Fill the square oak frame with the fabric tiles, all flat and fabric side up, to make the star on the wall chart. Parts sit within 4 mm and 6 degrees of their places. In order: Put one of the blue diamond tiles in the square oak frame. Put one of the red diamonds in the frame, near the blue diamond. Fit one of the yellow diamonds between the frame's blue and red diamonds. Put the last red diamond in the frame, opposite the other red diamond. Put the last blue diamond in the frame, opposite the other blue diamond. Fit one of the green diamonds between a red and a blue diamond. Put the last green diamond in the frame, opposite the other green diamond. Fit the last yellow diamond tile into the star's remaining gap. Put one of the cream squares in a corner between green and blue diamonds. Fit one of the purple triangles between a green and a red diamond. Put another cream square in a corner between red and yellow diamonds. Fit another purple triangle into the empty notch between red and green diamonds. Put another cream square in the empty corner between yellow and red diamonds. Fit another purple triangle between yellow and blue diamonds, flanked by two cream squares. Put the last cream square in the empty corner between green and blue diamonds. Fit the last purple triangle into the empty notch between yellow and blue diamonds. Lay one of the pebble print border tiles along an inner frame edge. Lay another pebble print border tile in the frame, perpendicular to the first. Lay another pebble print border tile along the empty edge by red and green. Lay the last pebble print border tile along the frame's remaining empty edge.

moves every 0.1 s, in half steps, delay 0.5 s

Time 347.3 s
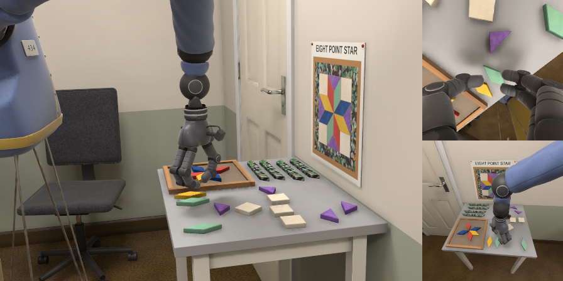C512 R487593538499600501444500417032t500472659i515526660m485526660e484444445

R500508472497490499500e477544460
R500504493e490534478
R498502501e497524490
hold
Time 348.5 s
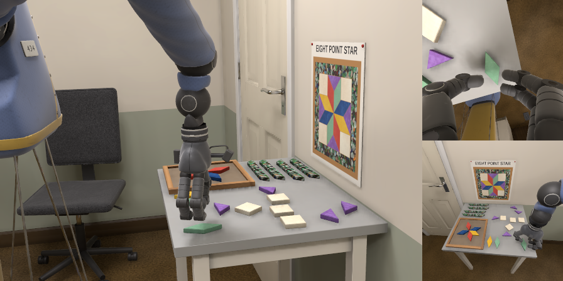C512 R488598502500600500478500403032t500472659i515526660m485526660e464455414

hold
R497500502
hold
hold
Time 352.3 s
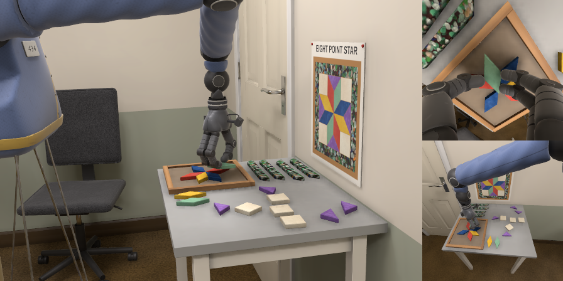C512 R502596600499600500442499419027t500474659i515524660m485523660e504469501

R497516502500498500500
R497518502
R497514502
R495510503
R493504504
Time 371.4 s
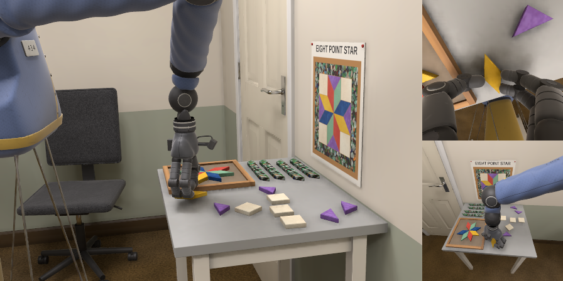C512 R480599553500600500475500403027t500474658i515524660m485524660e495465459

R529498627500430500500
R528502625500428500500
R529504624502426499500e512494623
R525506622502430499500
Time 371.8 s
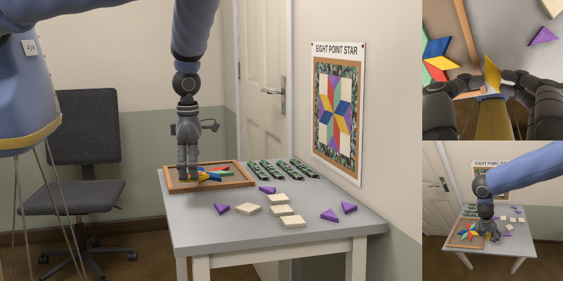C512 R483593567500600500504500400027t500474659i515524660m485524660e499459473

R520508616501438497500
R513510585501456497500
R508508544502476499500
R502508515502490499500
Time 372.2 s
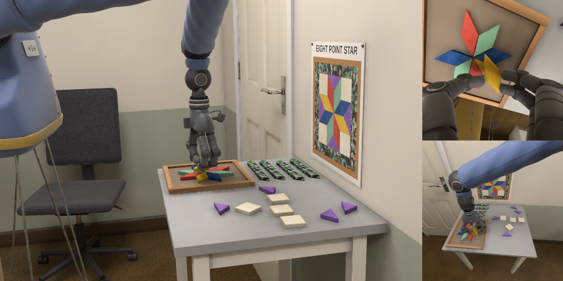C512 R490593595499600499556500417027t500474659i515524660m485524660e503458501

R499506503
R497502499502500499500
R498498501
hold
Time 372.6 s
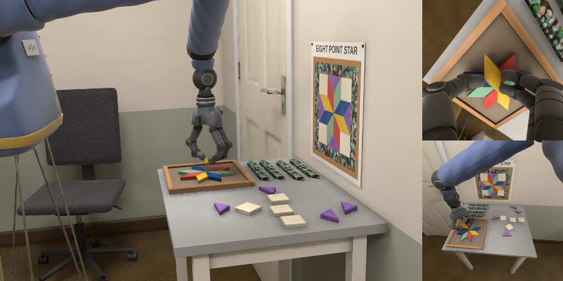C512 R494596613499600499581500441027t500474659i515524660m485524660e503458520

hold
R498506504
R496514505
R496516505
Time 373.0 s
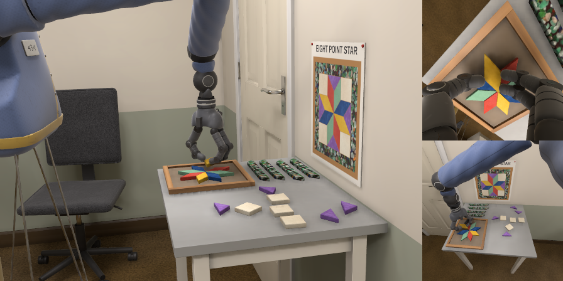C512 R494597614500600499582500442027t500474659i515524660m485524660e503458520

R497512502
R494508497
R493504492
R495502491
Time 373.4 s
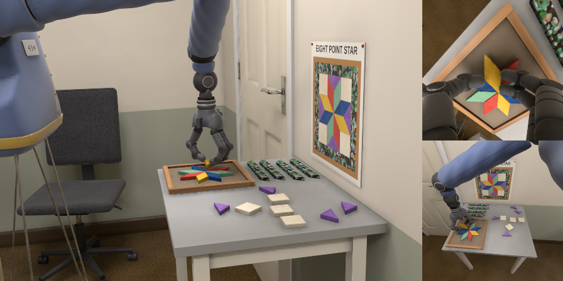C512 R494598614500600499582500442027t500474659i515524660m485524660e503460521

R496500493
hold
hold
Rm500495498
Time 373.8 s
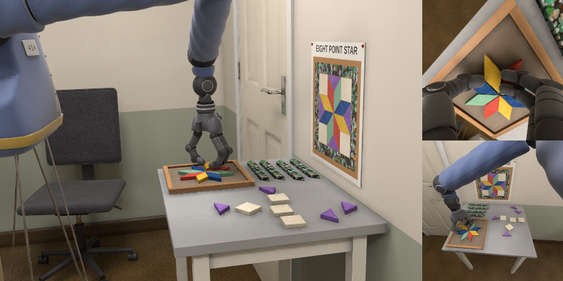C512 R493601613500600499582500442027t500474659i515524660m485524660e503461521

hold
Rt500503499i500497499m500497499
Rt500501500i500499500m500499500
Rt500499500i500501500m500501500
Rt500498500i500503500m500503500
Rt500496500i500504500m500504500
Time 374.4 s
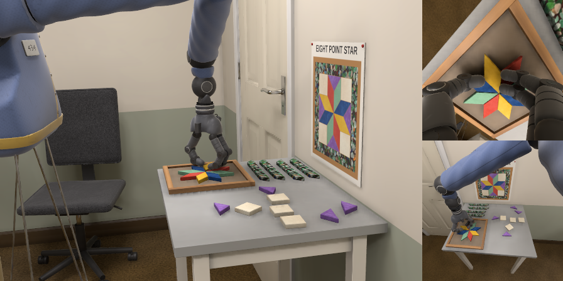C512 R493601612500600500582500442027t500474659i515524660m485524660e503461520

Rt500492500i500509500m500509500
hold
hold
hold
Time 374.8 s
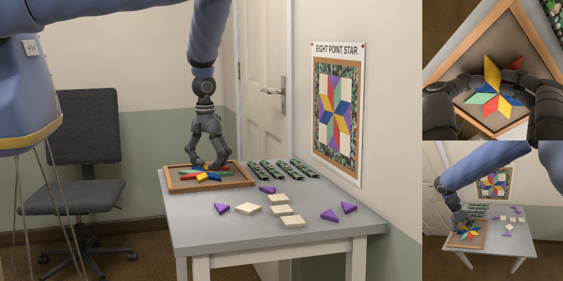C512 R493601612500600500582500442027t500474659i515524660m485524660e503461520

hold
hold
R498490501
R497480499500502500500
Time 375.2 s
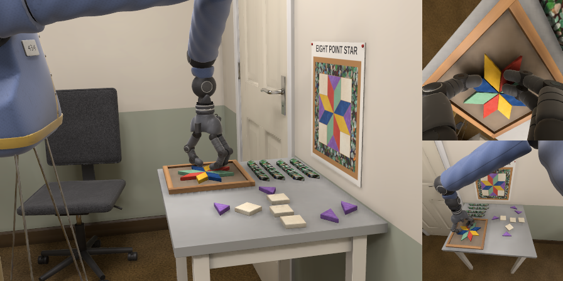C512 R493601612500600500582500442043t500467659i515532660m485532660e503461520

R502470487500508500500
R509464472500516500500
R517466439500536500500
R528474407500556500500e497492397
R533484387500566500500e493498379
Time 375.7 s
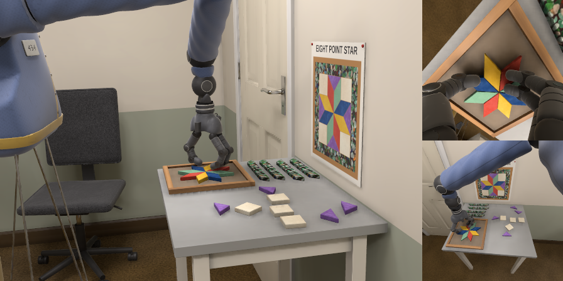C512 R493599612500600500581500442045t500465659i515533660m485533660e503460519

R535492382500570500500
R533498383498572501500
R532502386498572501500
R534502385498572501500e473514384
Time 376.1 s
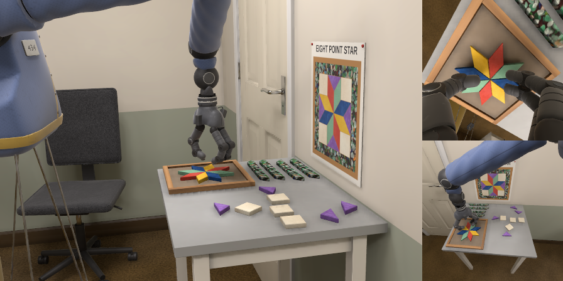C512 R497593599500600500563500422045t500465659i515533660m485533660e503457503

R538502380498572501500e467512385
R540504379499572498500e463518390
R538506383499570498500e460518396
R532506388500568500500
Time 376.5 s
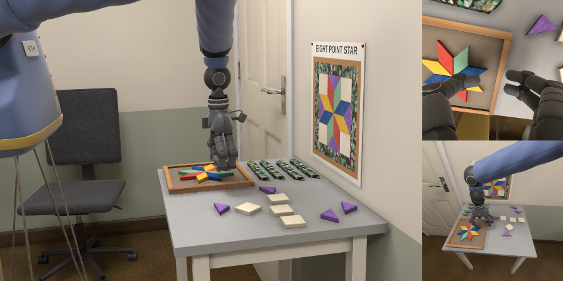C512 R505592573500600500514501401045t500465659i515533660m485533660e499459476

R527506396498562501500
R518508424497544499500
R511508459497524499500
R504504486497510499500
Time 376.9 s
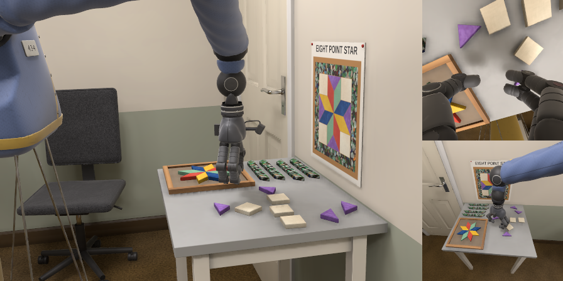C512 R514594546500600501460501408045t500465659i515533660m485533660e491462451

R501502502
hold
hold
hold
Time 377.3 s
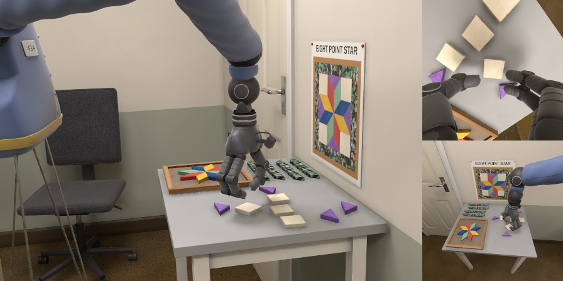C512 R518596529500600501431500428045t500465659i515533660m485533660e484466437

R499512503
R500526504
R499530503
R498526501e502516499
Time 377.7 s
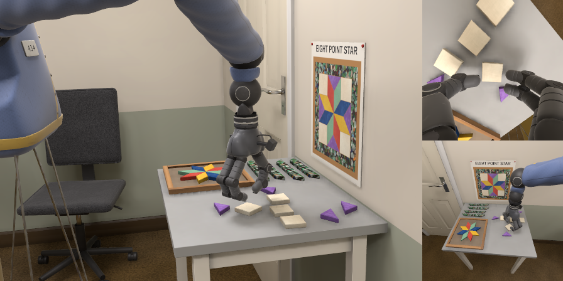C512 R519596529500600500430500429045t500465659i515533660m485533660e484466437

R496520500e501512497
R497512499e500510496
R498504501e500506500
hold
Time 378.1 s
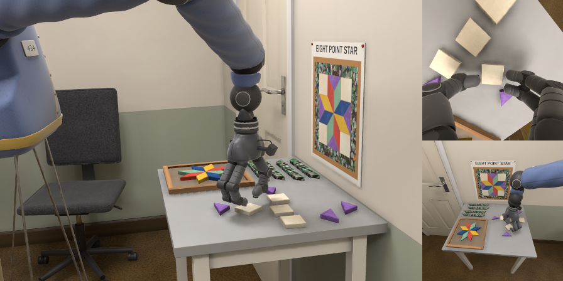C512 R519601529500600500430500429045t500465659i515533660m485533660e485469438

hold
hold
Rt500502500i500496500m500496500
Rt500503500i500495500m500495500
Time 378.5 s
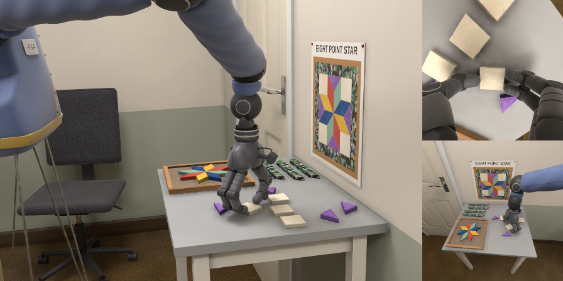C512 R519605529500600500430500429045t500465659i515533660m485533660e486470439

Rt500504500i500495500m500495500
Rt500501500i500499500m500499500
Rt500503499i500499499m500499499
Rt500505498i500497499m500497499
Rt500506497i500496498m500496498
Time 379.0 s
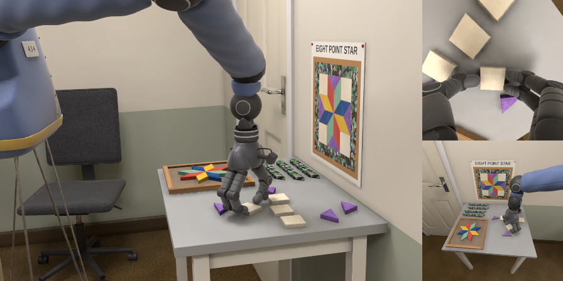C512 R519605529500600500430500429043t500466659i515532660m485532660e486470439

R498494501
R498488501t500507497
R499468503
R498452504500502500500t500506498
R494446517500506500500
R492454537500510500500
R487472573500520500500e527490549
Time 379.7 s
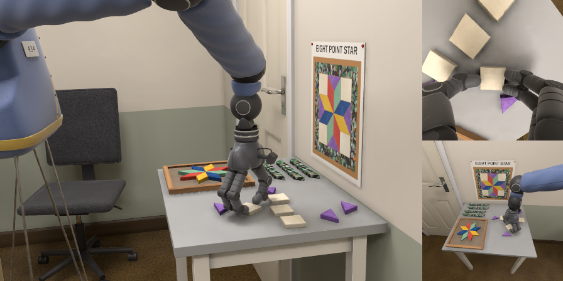C512 R519604529500600500430500429041t500467659i515530660m485530660e485470439

R484488602500530500500
R483496621500536500500
R480496628500538500500
R476496628500538500500e541514606
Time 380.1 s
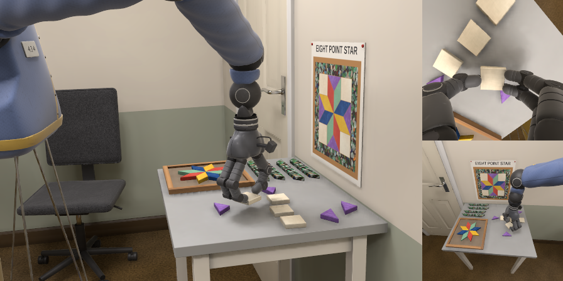C512 R518595531500600500428500431041t500467659i515531660m485531660e485465439

R473498627500536500500
R474504625500534500500e532510613
R476508614502532499500e524490611
R485510581502522499500e514492582
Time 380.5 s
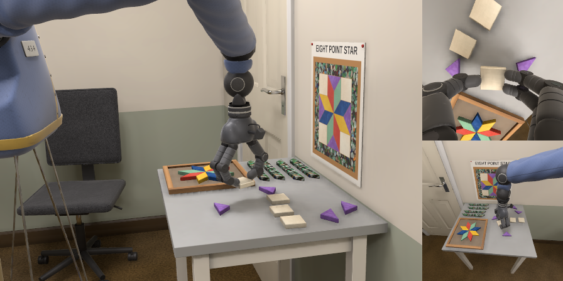C512 R515593554500600500414500449041t500467659i515531660m485531660e495467459

R492510546502512499500
R498508517
R502504503502502499500
R500502500
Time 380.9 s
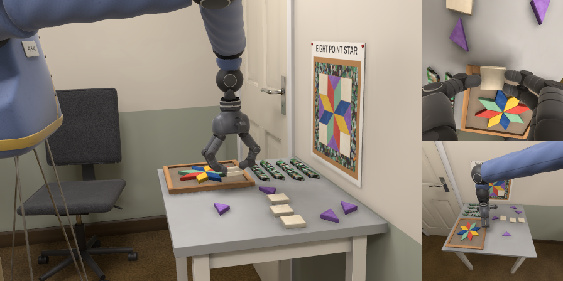C512 R510594581500600500403500475041t500467659i515531660m485531660e502467485

hold
hold
R498506501
R498514501500502500500
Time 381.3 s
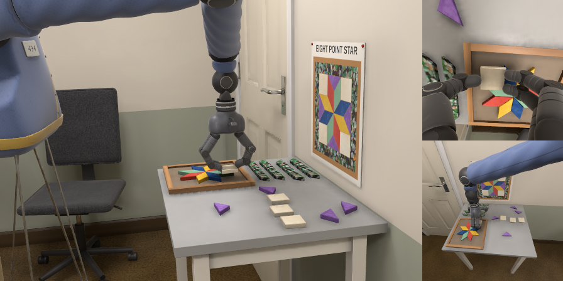C512 R509596590500600500401500483041t500467659i515531660m485531660e503468491

R498516501
R497514502
R495508503
R494504506
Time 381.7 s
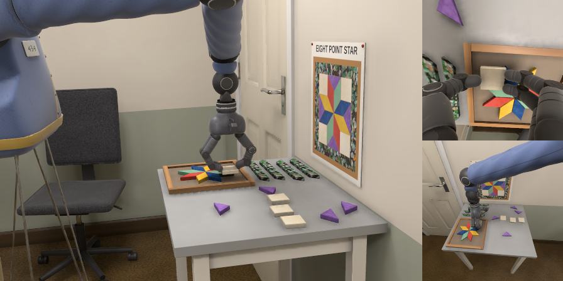C512 R509597590500600501401501483041t500467659i515531660m485531660e503469491

hold
R496502505
hold
hold
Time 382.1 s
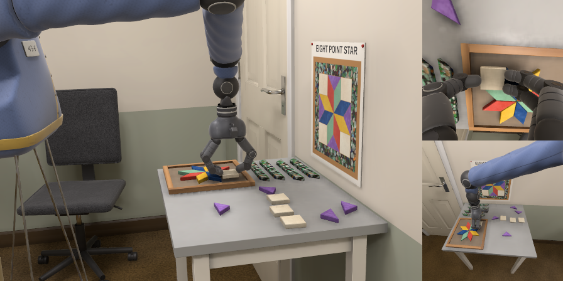C512 R509600590500600501401500484041t500467659i515531660m485531660e504471491

hold
Rt500503498i500498499m500498499
Rt500499500i500499500m500499500
Rt500498500i500502500m500502500
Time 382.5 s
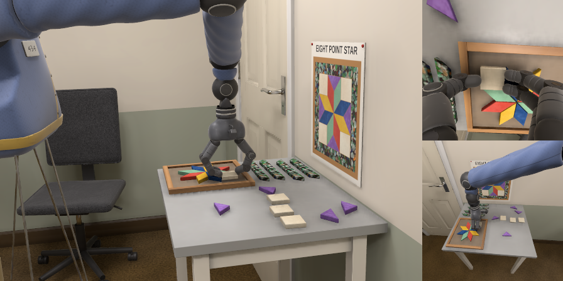C512 R509601591500600501401500484041t500467659i515531660m485531660e504472492

Rt500497500i500503500m500503500
Rt500498500
hold
R498494501
R498484501
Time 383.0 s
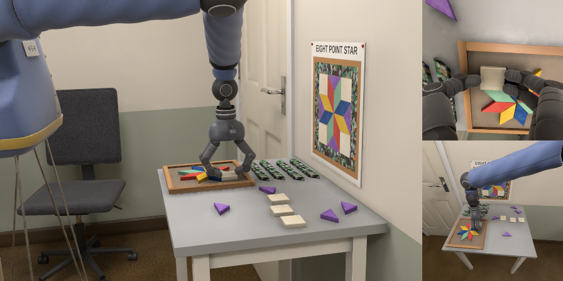C512 R509601591500600501401500484041t500467659i515530660m485530660e504472492

R501474495
R509464483
R528464458498502501500
R556472425498504501500t500501500e486476434
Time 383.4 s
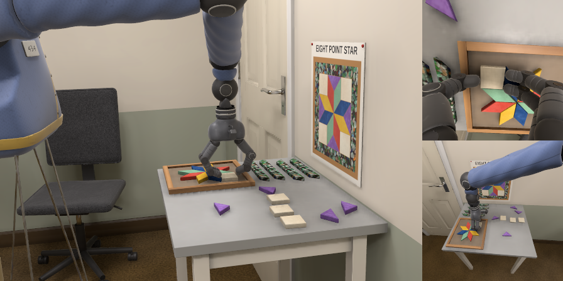C512 R509601590500600501401500484046t500465659i515533660m485533660e504471491

R573482403500506500500e481480416
R578488392500506500500
R579492393500506500500
R582496396500506500500
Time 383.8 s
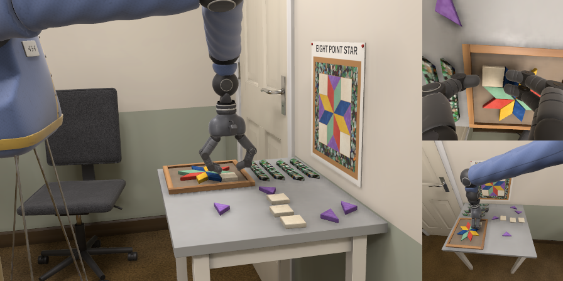C512 R510595588500600501401500484046t500465659i515533660m485533660e502467486

R581500397499506498500e480496442
R582498396499508498500
R583498393499508498500
R580504388499506498500
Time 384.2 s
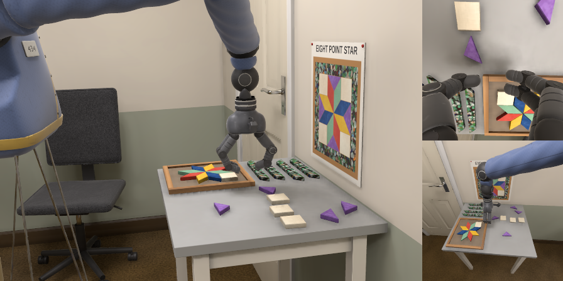C512 R527592566500600501401500489045t500466659i515533660m485533660e498464468

R577506390499506498500
R575506395499506498500e489510474
R561508415499506498500e496506489
R538510447
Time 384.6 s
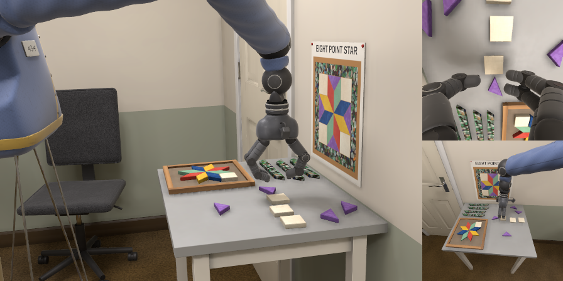C512 R545592542500600501400500494045t500466659i515533660m485533660e493463455

R516510476
R503506494
R498502501
hold
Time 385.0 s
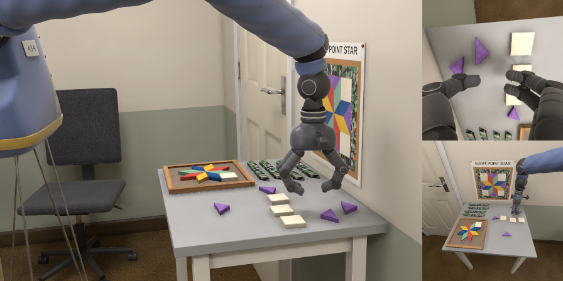C512 R562594518499600501400499498045t500466659i515533660m485533660e490465448

R498496501
hold
hold
R498512501t500507500i500492500m500491500
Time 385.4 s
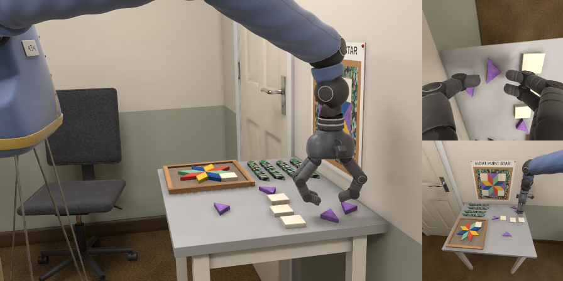C512 R566597513500600501400500499045t500466659i515533660m485533660e490466448

R500526500i500489500m500489500
R500530500i500495500m500495500
R499526503t500503500i500495500m500495500
R497520502t500502500
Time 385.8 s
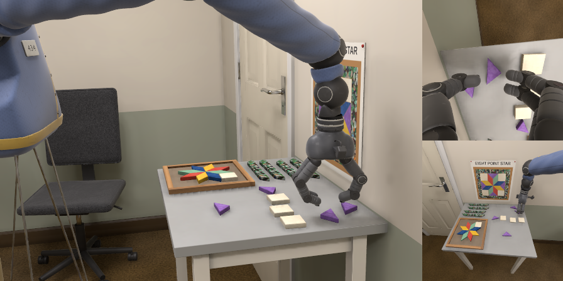C512 R566597513500600501400500499045t500466659i515533660m485533660e490466448

R497510502t500502500
R497502502t500499500i500499500
Rt500501499i500497499m500498499
Ri500499499m500499499
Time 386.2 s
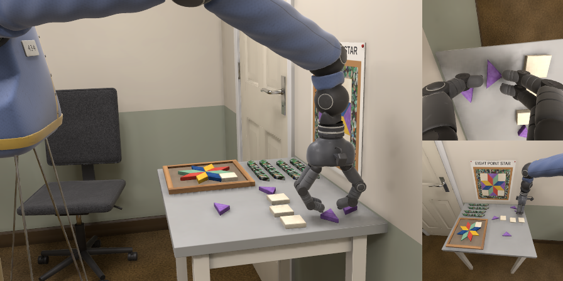C512 R567602513500600501400500499031t500472659i515525660m485525660e491470449

R498496501t500503499i500498499m500498499
Rt500504500i500497500m500496500
Rt500505501i500496501
Ri500496501m500496501
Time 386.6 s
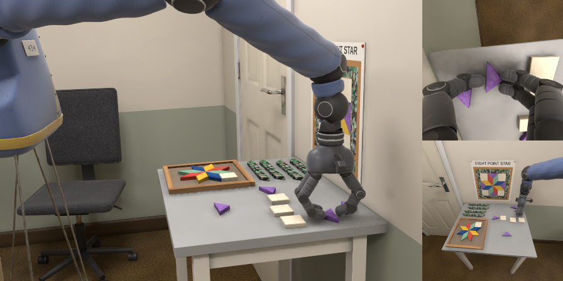C512 R566605513500600501400500499027t500473659i515523660m485523660e491471449

Rt500504500i500496500m500496500
Rt500500499i500499499m500499499
Rt500502498i500498498m500498498
Rt500504497i500497498m500497498
Ri500497498
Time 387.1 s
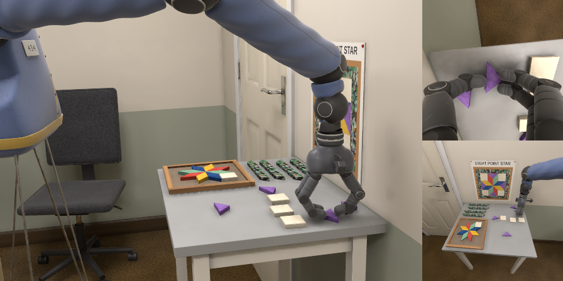C512 R566605513500600501400500499019t500478659i515519660m485519660e491471449

R498496501t500505497i500496498m500496498
R498492501t500505498
R500486500
R502470499
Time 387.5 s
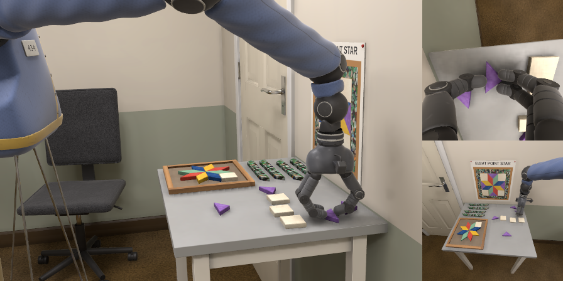C512 R566605513500600501400500499018t500478659i515519660m485518660e491471449

R501454502
R491446517498498501500
R478450534
R461468567500498500500e509482523
R443488596500496500500
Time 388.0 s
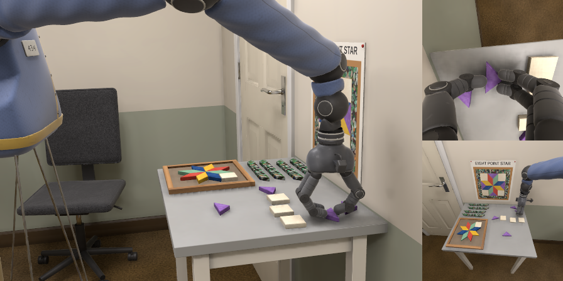C512 R567604513500600501400500499018t500478659i515519660m485518660e491470448

R432498612498494501500
R425498616500494500500
R424496615500494500500
R424494612501494502500e522506557
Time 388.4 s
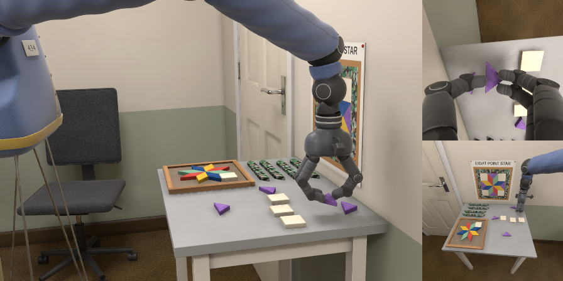C512 R564593518500600500400500498018t500478659i515519660m485518660e491464450

R427498617501494502500e525506569
R431502620500494500500e525508578
R430502622500494500500e525512585
R428498622501494502500e522514585
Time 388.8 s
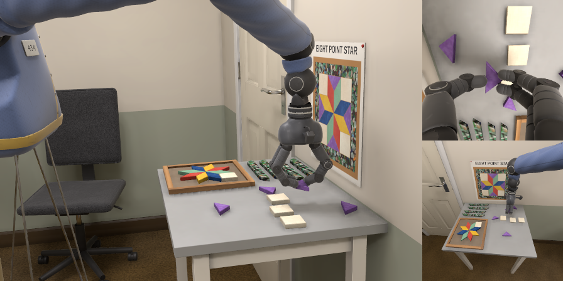C512 R549593542501600500400501494018t500478659i515519660m485518660e495464459

R428496614501496502500e519512587
R430498609501494502500e515510589
R433502607500494500500
R438504604500496500500
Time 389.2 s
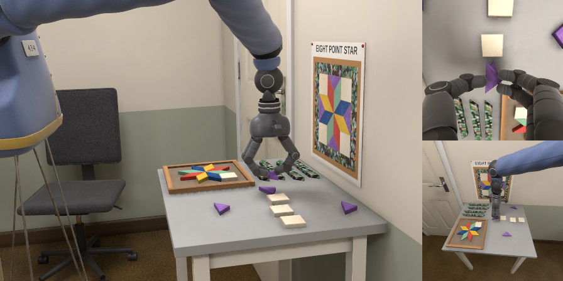C512 R534593567501600500401501489018t500478659i515519660m485518660e500465476

R454508576
R474508543503498501500
R488506519
R494504506
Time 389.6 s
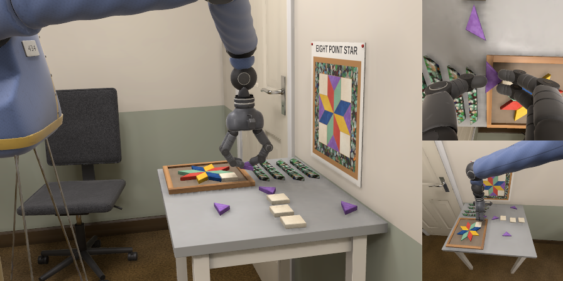C512 R519593592500600500401500485018t500478659i515519660m485518660e504466496

hold
hold
hold
R497508502
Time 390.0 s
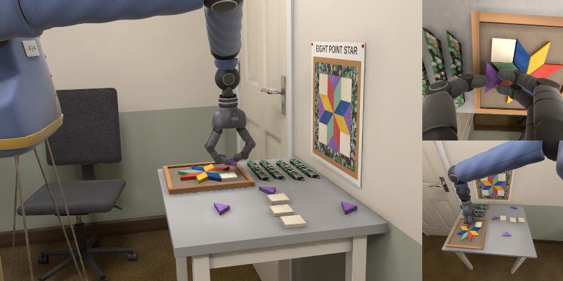C512 R511595606500600500401500484018t500478659i515519660m485518660e505469506

R497516502
R497518502
R497514502
R496508500499500498500
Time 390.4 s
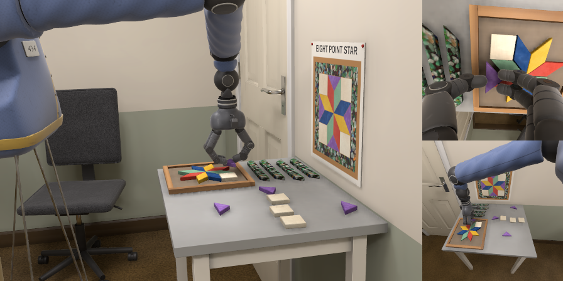C512 R510596606500600501401500484018t500478659i515519660m485518660e505470506

R493504500
R493500500
hold
R497498499
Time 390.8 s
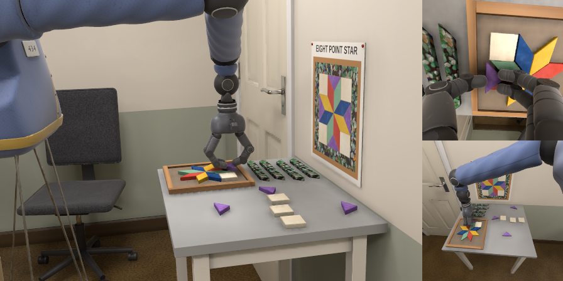C512 R510600606500600501401500484018t500478659i515519660m485518660e505473506

hold
hold
hold
Rt500502499i500498499m500498499
